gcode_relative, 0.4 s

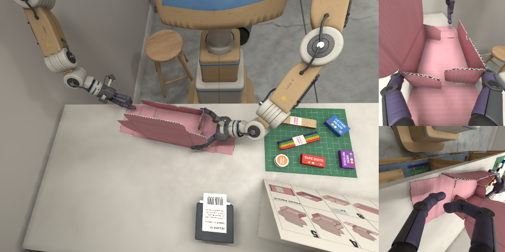R 321 -366 844, 15 64 -75, 7 75 66, 0, tips 0 0 147, 0 11 108. L 413 -76 845, -13 -88 -45, -99 15 0, 126, tips 0 81 141, 0 -78 142. Base. Camera 659 20 1573, -33 -16 -93, -8 99 -15

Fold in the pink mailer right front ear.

T1 G91 G1 X-32.5 Y4.8 Z-1.4 A0.3 B2.4 C3.2 S0.0
